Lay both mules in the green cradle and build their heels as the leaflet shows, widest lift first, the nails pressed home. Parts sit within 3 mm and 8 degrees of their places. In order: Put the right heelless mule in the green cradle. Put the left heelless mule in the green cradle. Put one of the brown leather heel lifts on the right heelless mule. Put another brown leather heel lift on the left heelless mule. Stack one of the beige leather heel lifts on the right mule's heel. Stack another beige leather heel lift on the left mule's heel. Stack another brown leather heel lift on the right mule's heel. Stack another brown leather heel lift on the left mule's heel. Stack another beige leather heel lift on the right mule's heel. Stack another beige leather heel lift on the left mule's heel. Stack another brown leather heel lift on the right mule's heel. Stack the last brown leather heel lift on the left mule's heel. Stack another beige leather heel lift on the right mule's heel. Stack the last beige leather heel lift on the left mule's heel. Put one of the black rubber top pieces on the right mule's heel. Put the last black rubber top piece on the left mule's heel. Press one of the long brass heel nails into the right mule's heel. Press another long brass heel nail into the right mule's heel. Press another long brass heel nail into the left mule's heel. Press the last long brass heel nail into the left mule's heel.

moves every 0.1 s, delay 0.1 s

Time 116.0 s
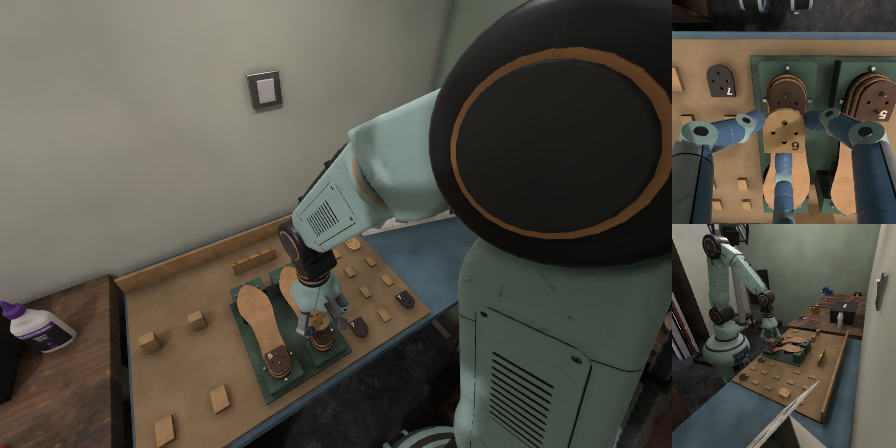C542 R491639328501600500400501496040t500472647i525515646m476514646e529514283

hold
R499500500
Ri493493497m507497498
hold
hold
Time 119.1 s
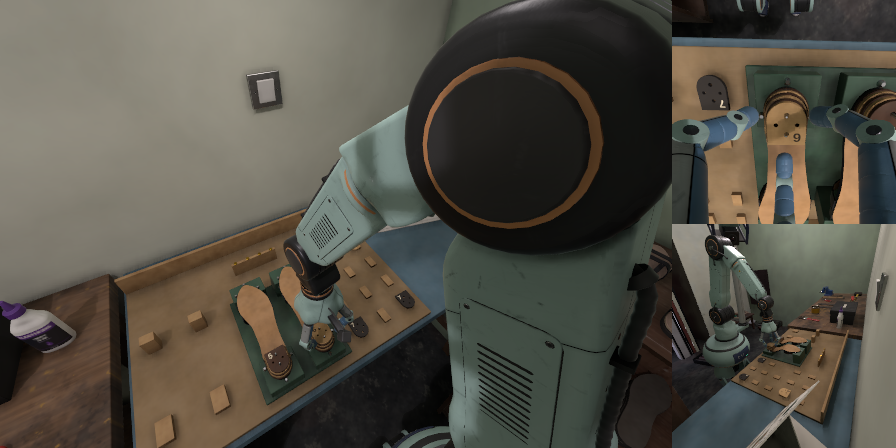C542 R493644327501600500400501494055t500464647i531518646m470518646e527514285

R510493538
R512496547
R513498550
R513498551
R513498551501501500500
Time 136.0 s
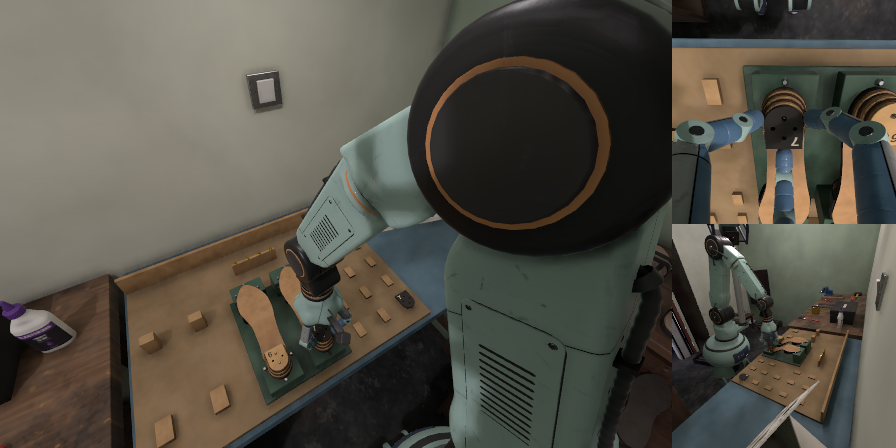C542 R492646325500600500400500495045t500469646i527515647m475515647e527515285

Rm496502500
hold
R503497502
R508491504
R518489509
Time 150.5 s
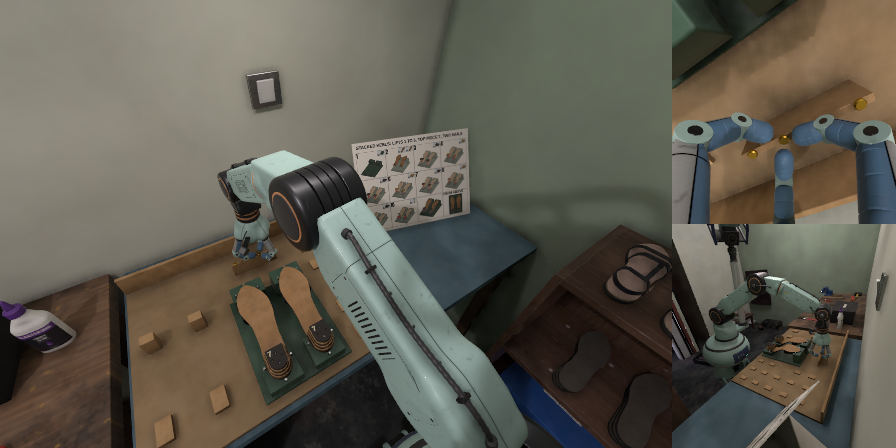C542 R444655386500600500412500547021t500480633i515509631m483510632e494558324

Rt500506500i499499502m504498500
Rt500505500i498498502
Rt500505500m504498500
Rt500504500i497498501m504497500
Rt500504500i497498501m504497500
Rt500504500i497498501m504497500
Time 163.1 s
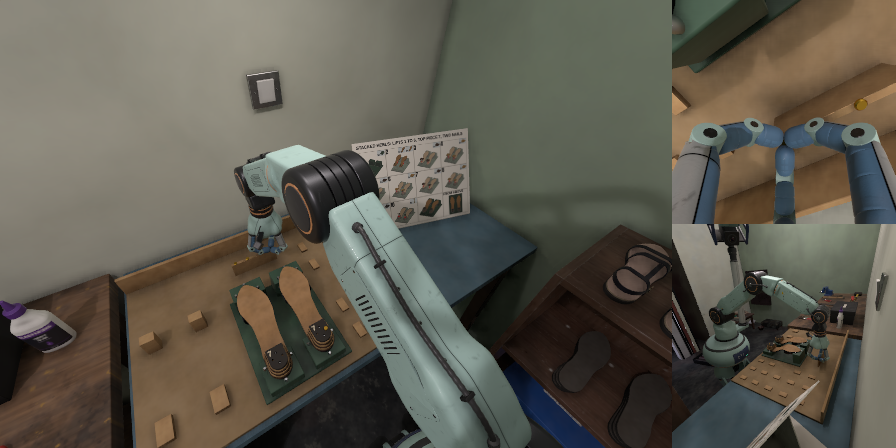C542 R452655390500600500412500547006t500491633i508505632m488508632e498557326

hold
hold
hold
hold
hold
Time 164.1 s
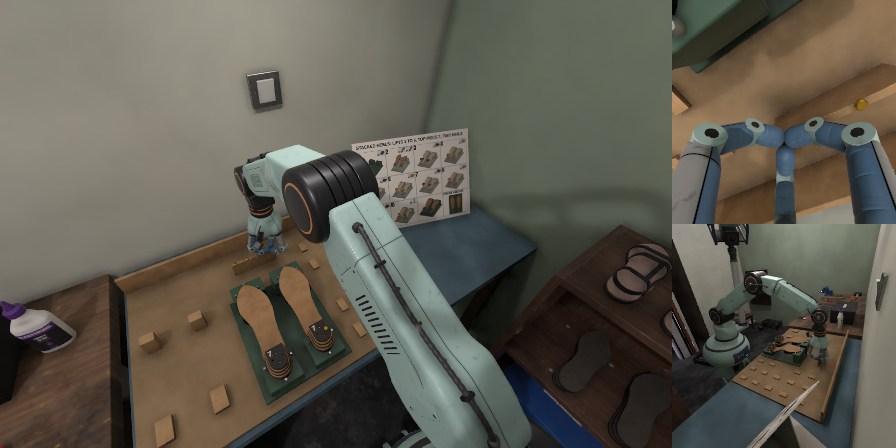C542 R452654390500600500412500547005t500491633i508504632m489508632e498557326

R501474499t500504497i494498497m505497497
R504467493t500505496i494498496m506496496
R509464484t500503497i496499497m504497497
R516469472m504498497
R523477461t500504497i495498497
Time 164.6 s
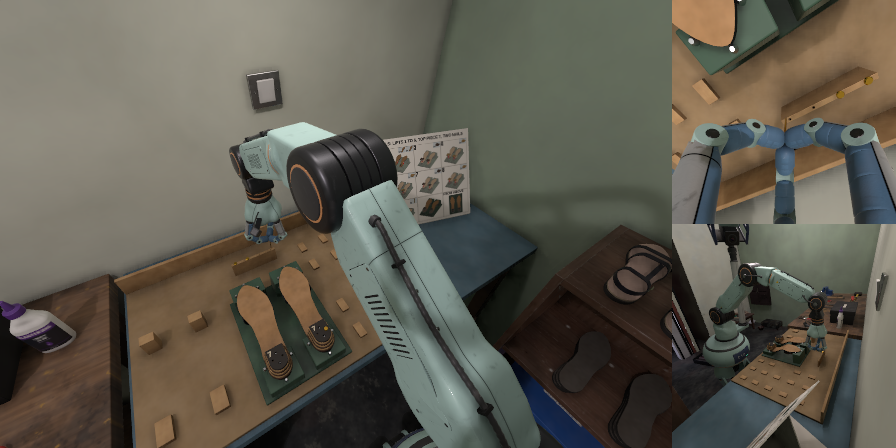C542 R456637384499600501412499547004t500492632i508505632m489507632e504543318

R526486455i495498496m505497496
R527493454t500505497i494497496m506497496
R527498453
R527500454m507497496
R527501453
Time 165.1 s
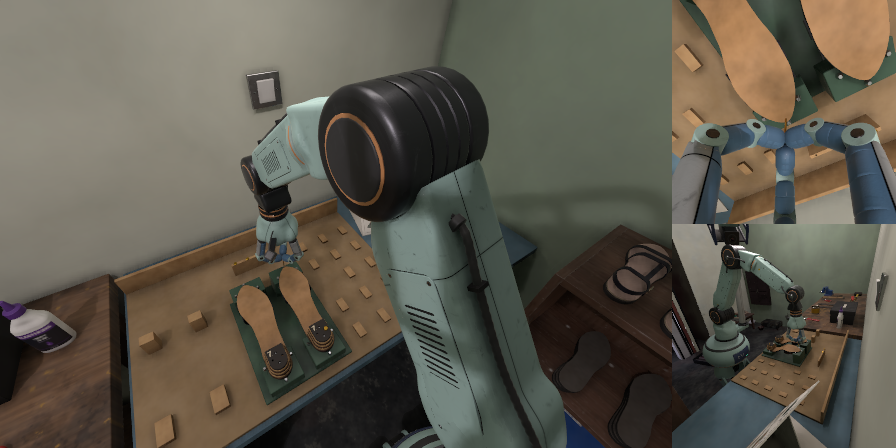C542 R469634362499600501412499547004t500492632i508505632m489508632e513527304

R527502453i493497495
R527502453
R527501454t500504497i494497496m506497496
R526501455499499499500t500505496i493496495m507497495
R525501458
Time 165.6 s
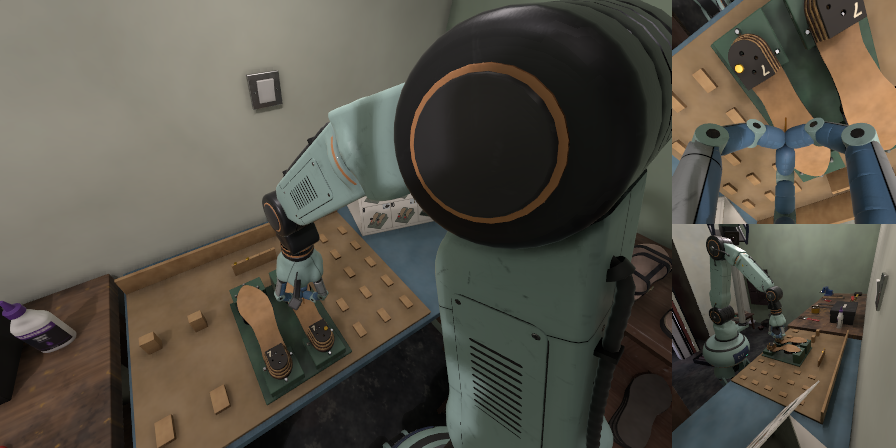C542 R486634334499600501411499546004t500492632i508505632m489508632e528514284

R520501465
R514501475
R507501488t500504497i494497496m506498496
Rt500503498i495498497m505499497
R500500500i495497496
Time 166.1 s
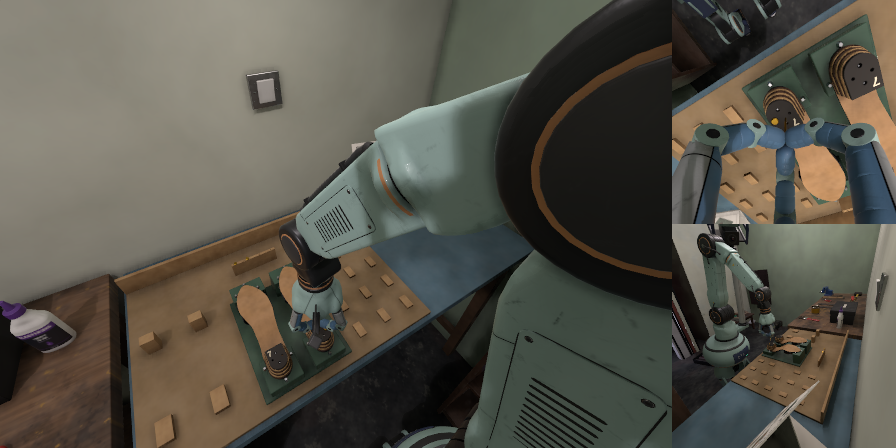C542 R492635323500600501411500546004t500492632i508505632m489508632e534511276

hold
hold
hold
hold
R498503499
R496505498
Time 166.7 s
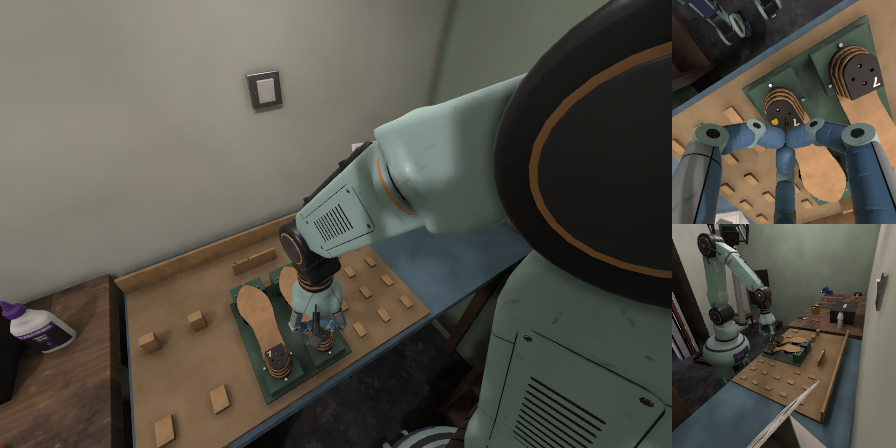C542 R492635323500600500411500546004t500492632i508505632m489508632e534511276

R496505499
hold
R500502501
R500503502
R500504501
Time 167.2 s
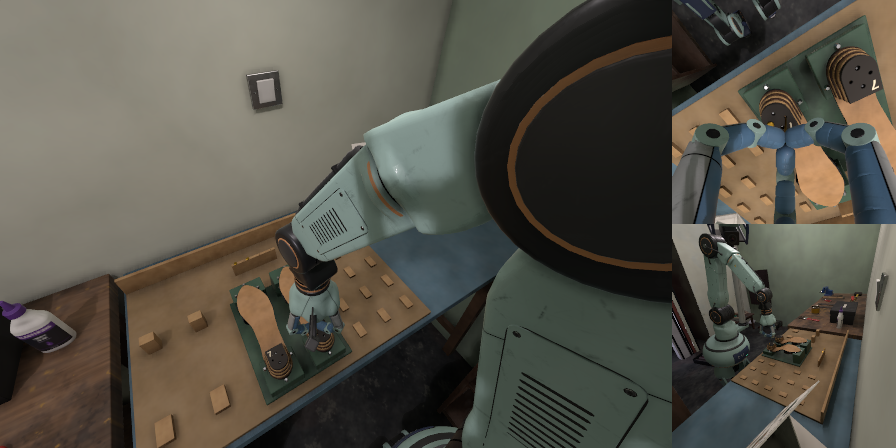C542 R491637322500600500411500546004t500492632i508505632m489508632e532512278

R500504501
R500503500
hold
hold
R500508500
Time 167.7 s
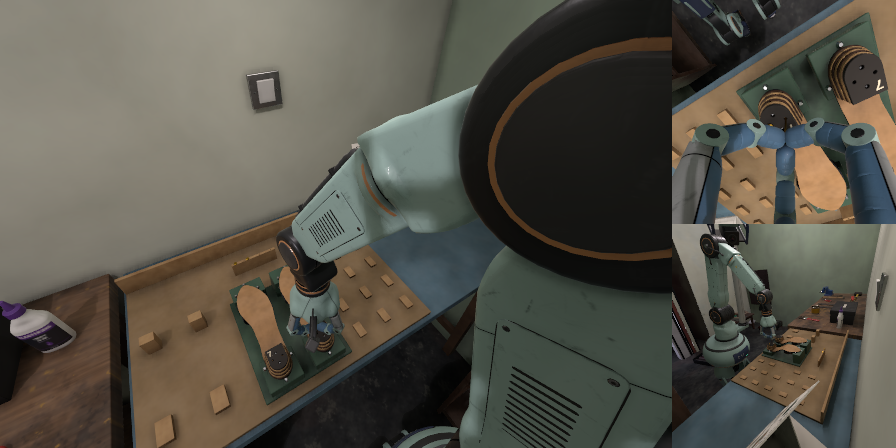C542 R491638323500600500411500546004t500492632i508505632m489508632e531512279

R500516501
R500519501
R500517500
R500513500
R500509500t500503498i496498498m503495497
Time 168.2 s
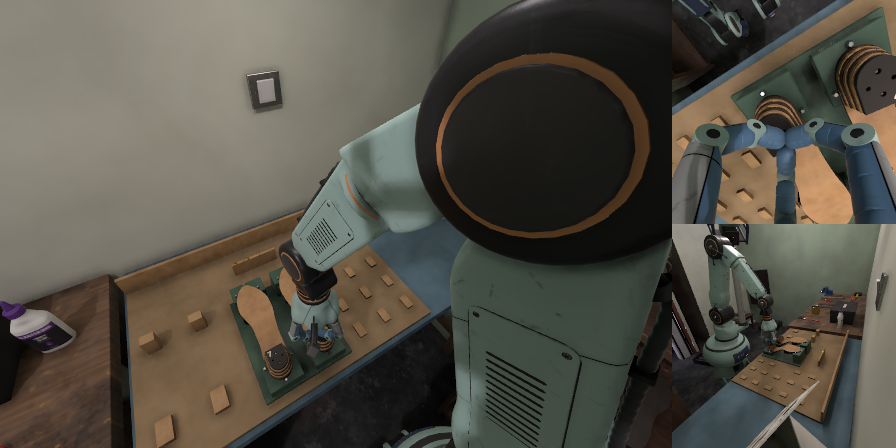C542 R491646323500600500411500546001t500494632i506504631m492508631e526515285

Rt500503499m502496498
Rt500502502i499499502m500497502
hold
Ri498498502m501497502
Rt500491501i507503501m494501501
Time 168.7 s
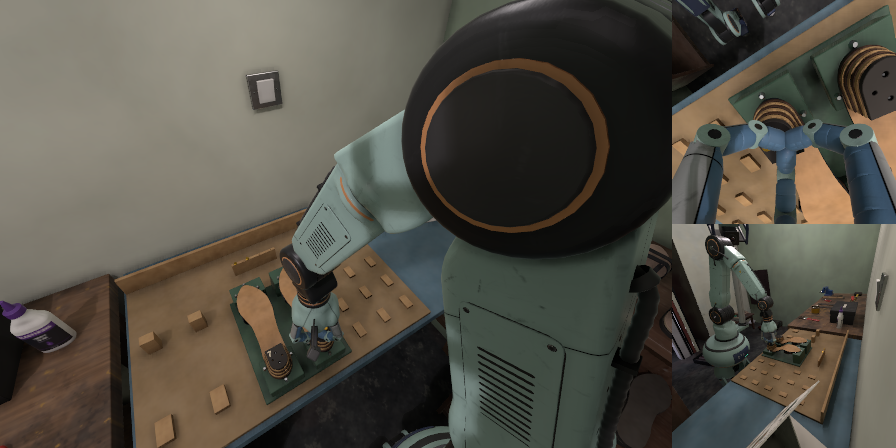C542 R491647323500600500411500546000t500494632i506504631m493506631e526515285

Rt500485502i511506501m488504501
Rm486505501
Rt500490502m490505502
Rt500497501m497502501
R500501500
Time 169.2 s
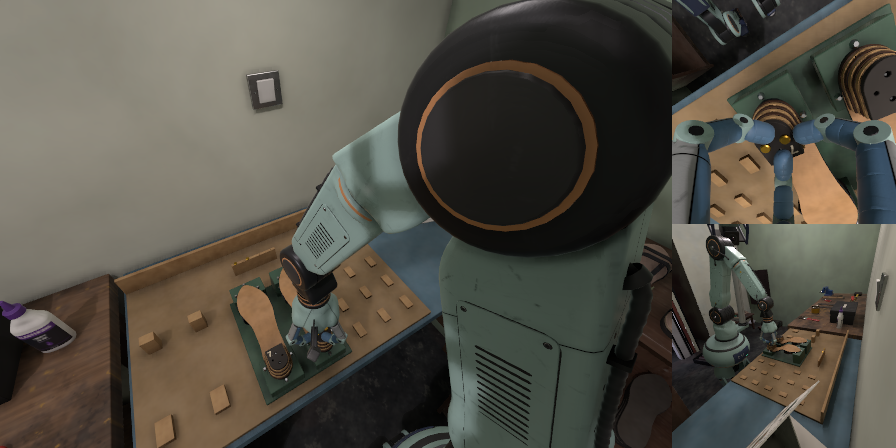C542 R491648323500600500411500546024t500480632i517510632m481510632e526515285

R499500501m502500501
R497494503
R493489508500497500500
R485489517500491500500
R477493526500486500500
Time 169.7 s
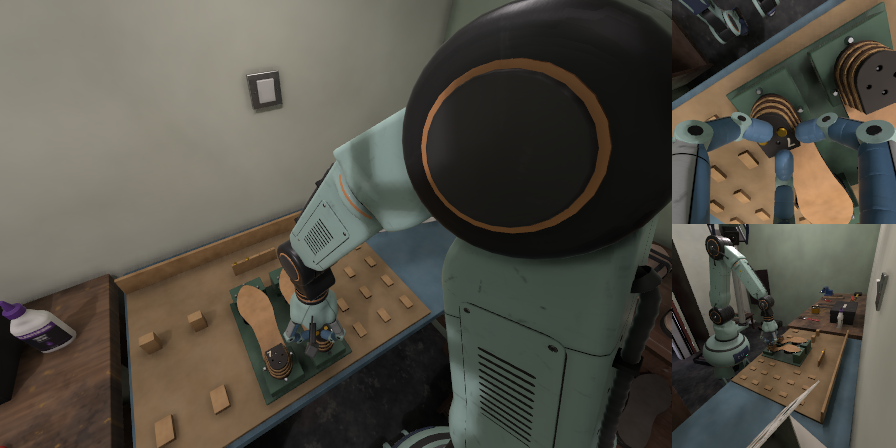C542 R489645325500600500410500543024t500480633i517510633m483510633e525515286

R471497532500484500500
R468499534500482500500
R467499536500481500500
R467498537500482501500
R468498536500482501500
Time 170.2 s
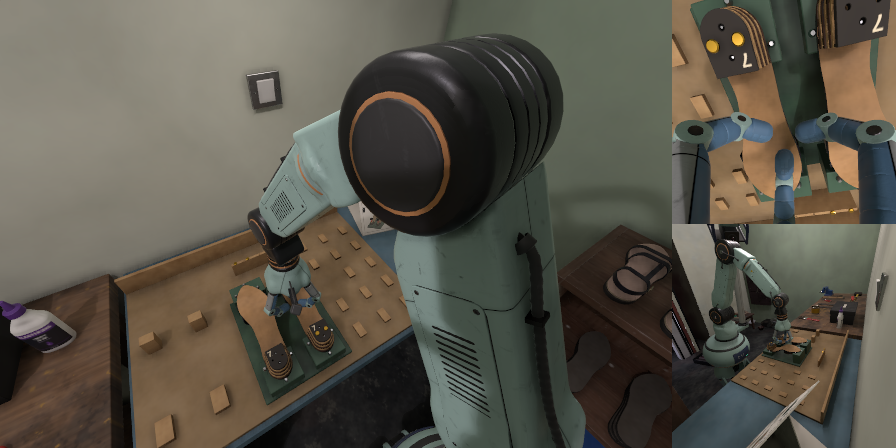C542 R472643343501600499401501511024t500480633i517510633m483510633e514523297

R468499535501482501500
R467500536501481500500
R467501536501482500500
R467504536501482501500
R467506536500481501500
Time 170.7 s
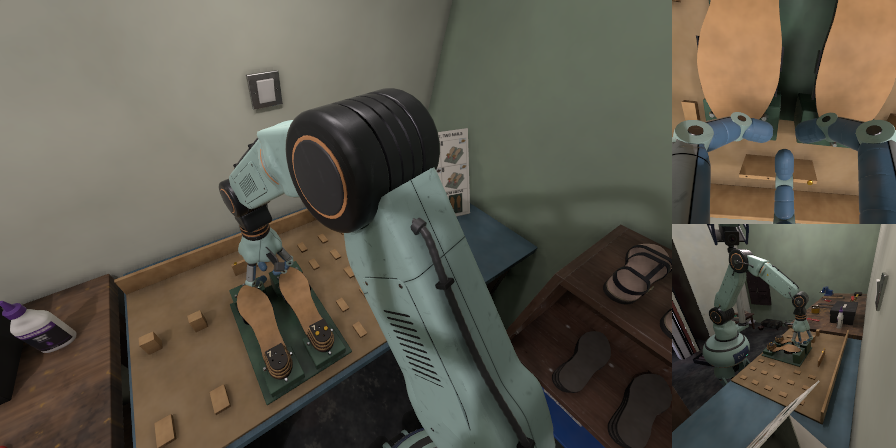C542 R454643363501600500403501477024t500480633i517510633m483510633e502537310

R468508535500482501500
R470510534501483501500
R476509527501486501500
R482507519501490501500
R490504510501495501500
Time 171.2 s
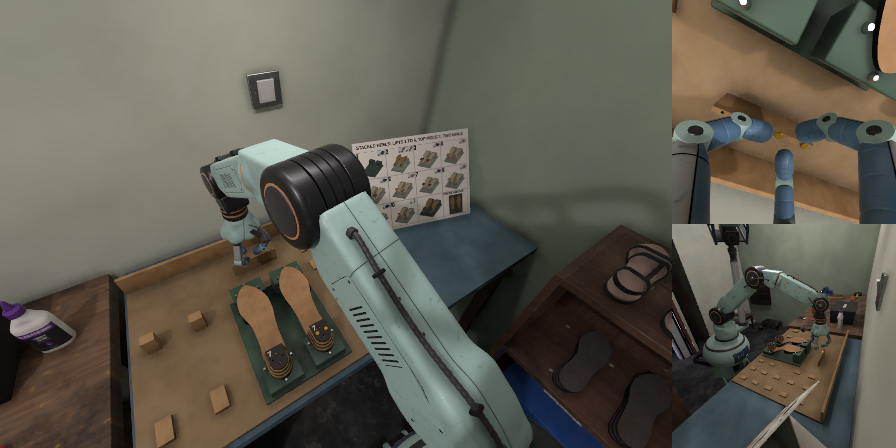C542 R440647378500600499413500450024t500480633i517510633m483510633e494552319

hold
hold
hold
R500506501
R500512502
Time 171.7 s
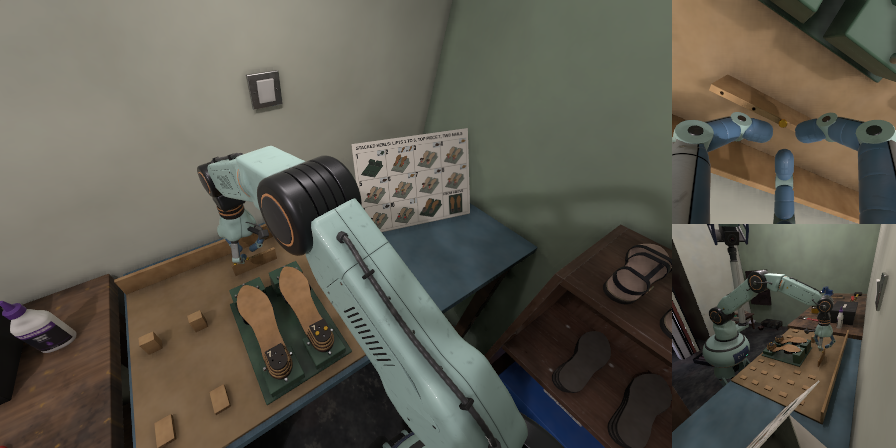C542 R437648381500600500415500447024t500480633i517510633m483510633e492556320

R501514501
R501513500
R500511500
R500508501
R500504500
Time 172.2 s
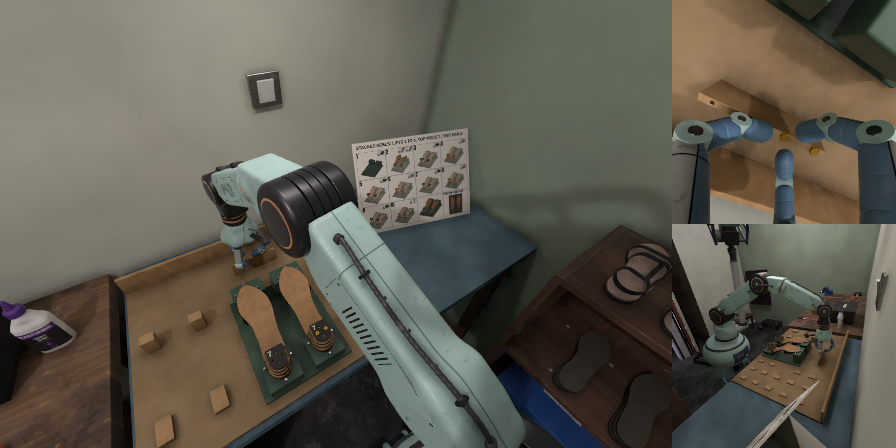C542 R437654381500600500415500447024t500480633i517510633m483510633e491559321

hold
hold
Rt500504501i496497500m505497500
hold
R500501500i496497500
Rt500504501i495498500m505497500
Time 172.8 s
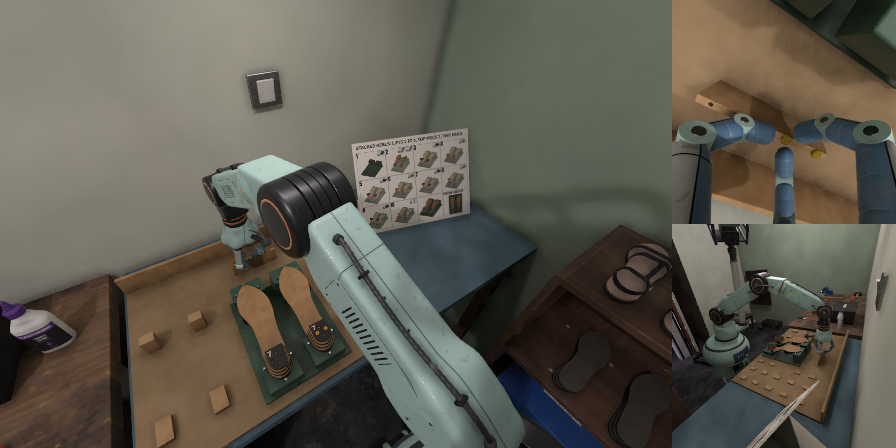C542 R437655381500600500415500447016t500484632i514508633m487508633e491559322

Ri495498500m505497499
Rt500504500i495498500
Rt500504500i495497500m500500499
Rt500504500i500500499
Rt500504500i500500499
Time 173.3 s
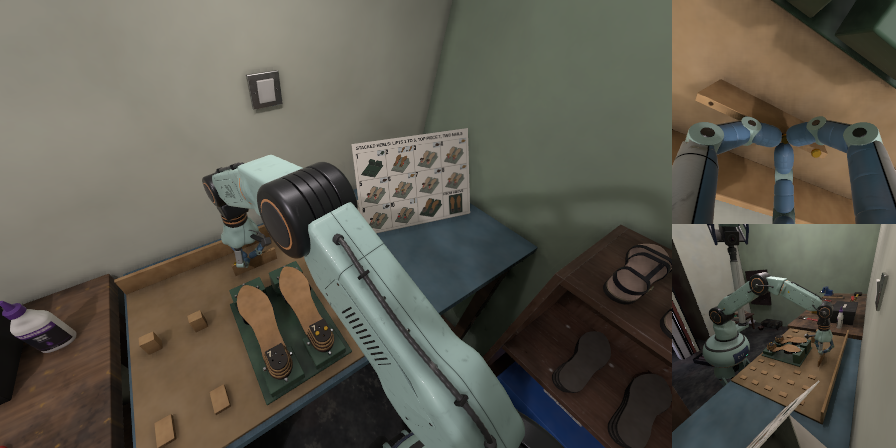C542 R437655382500600500415500447007t500490632i510505634m489506633e491559322

Rt500504500
Rt500504501
Rt500500499i497498498m504498498
Rt500502498i494497496m506497496
Rt500503496i492496494m508495494
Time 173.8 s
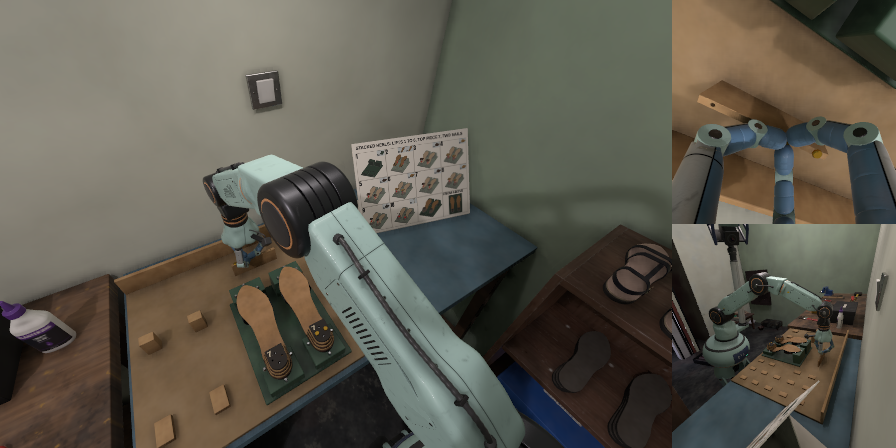C542 R437655382500600500415500447004t500493632i510505632m489506633e491559322

Ri493496495m508497495
hold
Rt500504497
R499499499
R500494499
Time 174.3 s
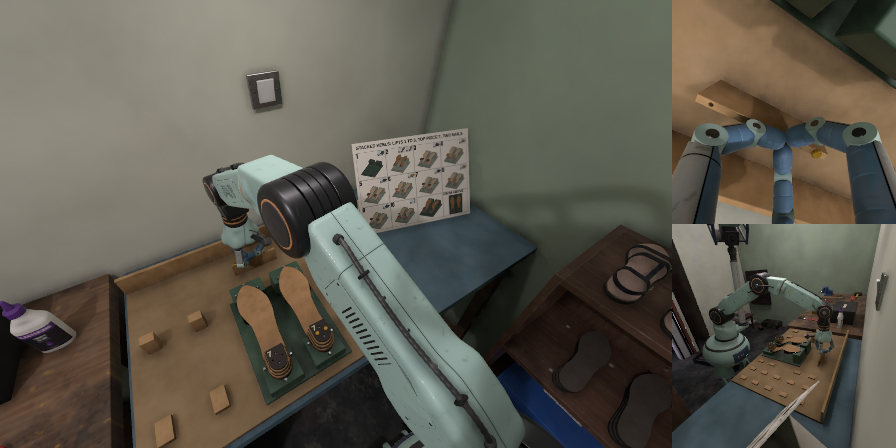C542 R437655382500600500415500447004t500493632i509505632m489505632e491559322

R500486499
R499478500
R501471496i494497496m506498496
R506465488t500503498i495498497m505499497
R512465476
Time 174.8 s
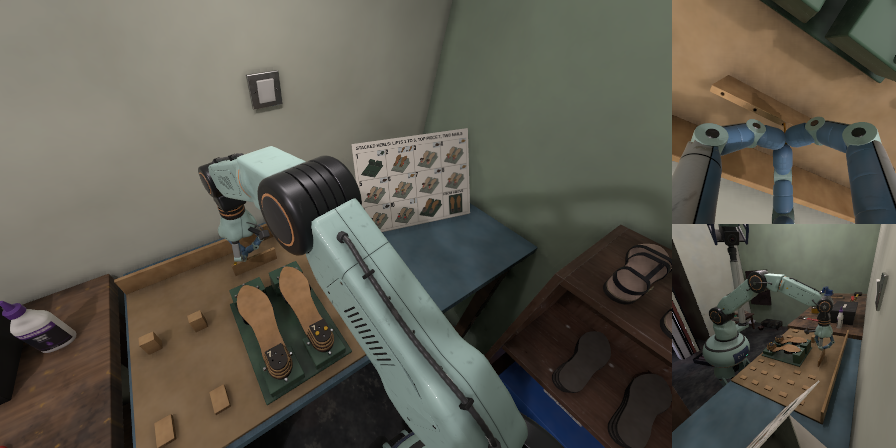C542 R438644380499600500415500447004t500493632i509505632m489505632e494551318

R517474463i495497497
R520482455i495497496m506499497
R523490453i494496496m506498497
R523496452t500504497i493496495m507498496
R523500451
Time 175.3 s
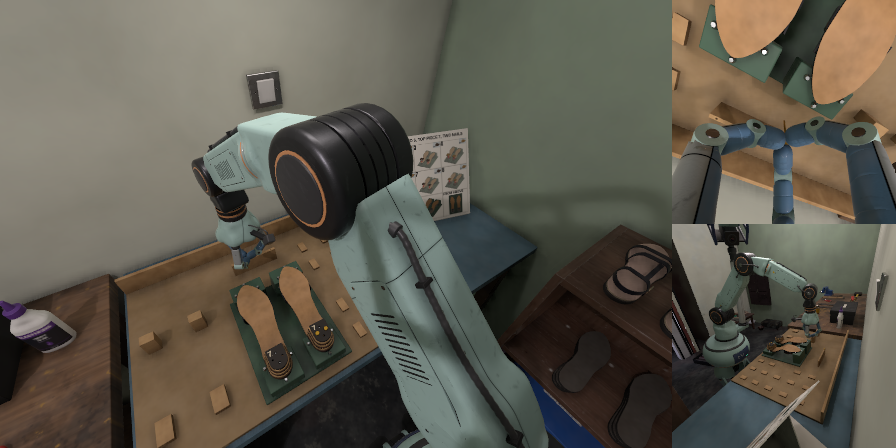C542 R448633359499600501415500447004t500492632i510505633m489505632e505530302

R523501451
R523502450
R523502451499499499500
R523502452
R523501452
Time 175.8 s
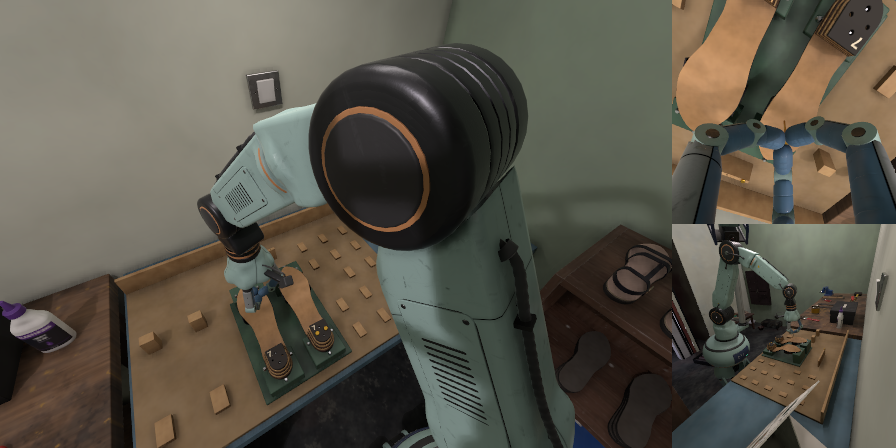C542 R461634332499600501416500446004t500493632i510505633m489505632e517518288

R523501452
R519501459
R515502468
R509501481
R504500492
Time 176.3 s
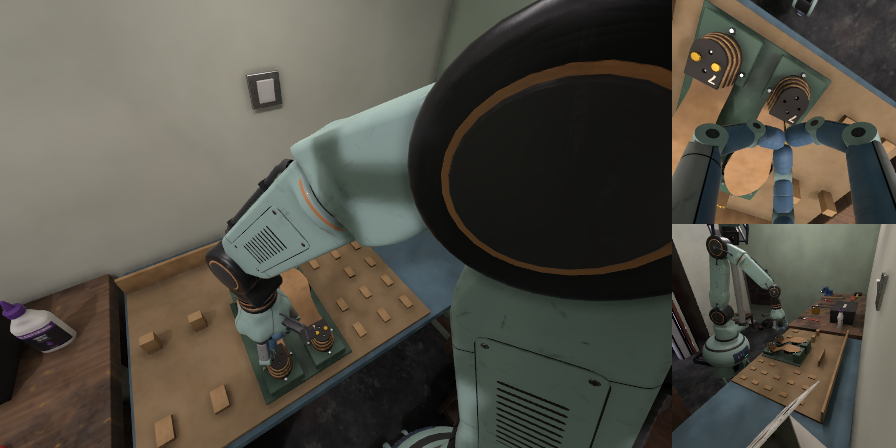C542 R471635311500600501416500446004t500493632i510505633m489505632e526513278

hold
hold
hold
hold
Ri493495495
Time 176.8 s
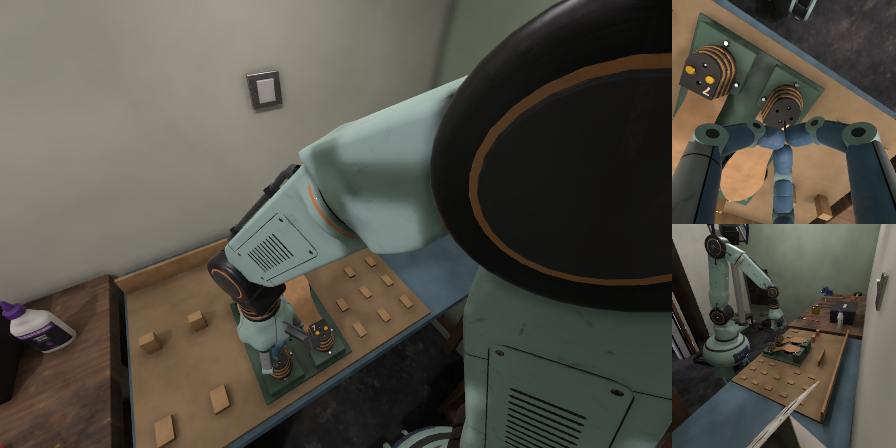C542 R472635310500600500416500446004t500493632i510505633m489505632e527513278

hold
hold
R497503496
R494506493
R495505495
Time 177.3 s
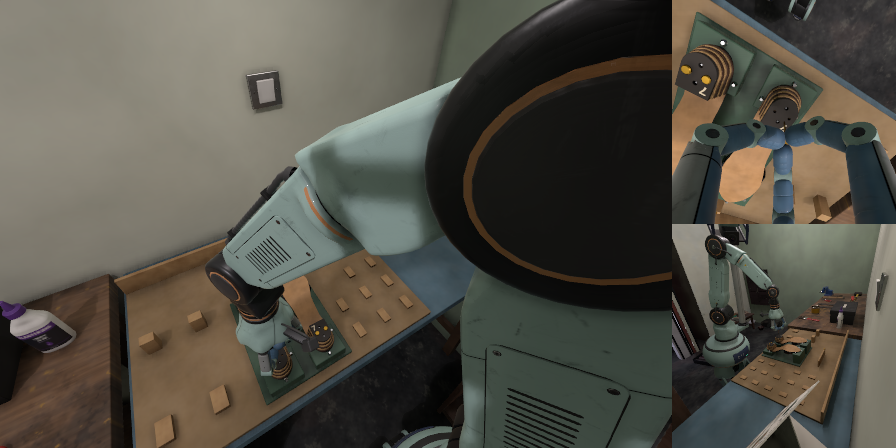C542 R471636308500600500416500446004t500492632i510504633m489505632e525513278

R498503499
R499503501
R499503501
R499504500i493495494m506498497
R499504500
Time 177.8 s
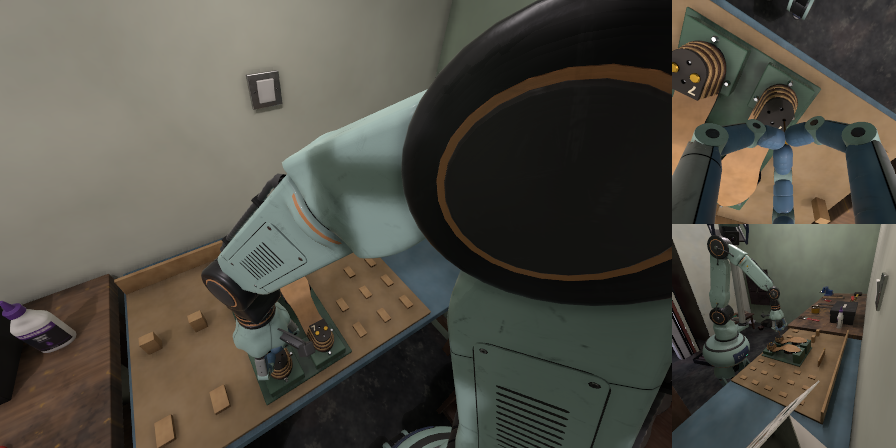C542 R470638308500600500416500446004t500492632i510504633m489505632e524514279

R500504500
hold
hold
R500500500
R500502500
R498508502
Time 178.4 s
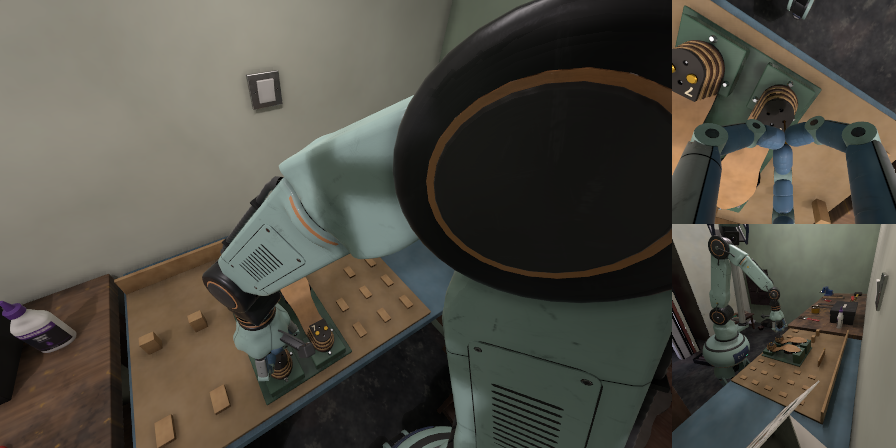C542 R470639308500600500416500446004t500492632i510504632m489505632e523514280

R497514503
R497517503
R499517501t500502499i495499498m504498497
R500514500
R501509500t500501500m502499499
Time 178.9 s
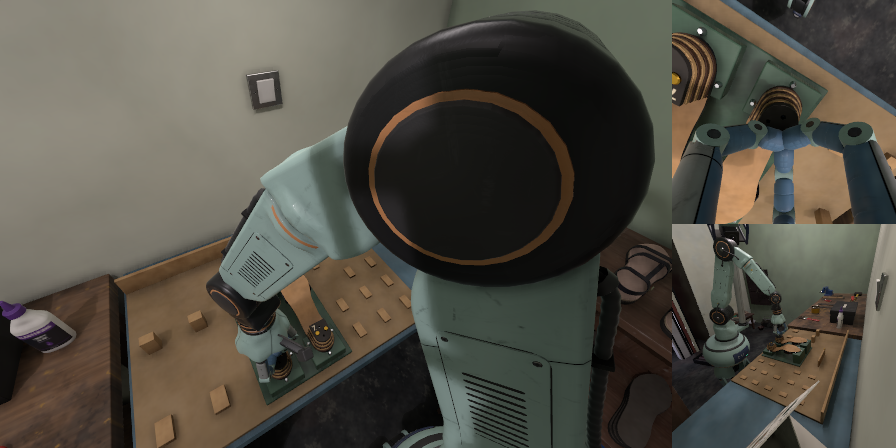C542 R469647309500600500416500446000t500494631i507503630m492504631e517517283

R500505500
R500502499
hold
hold
R500503499
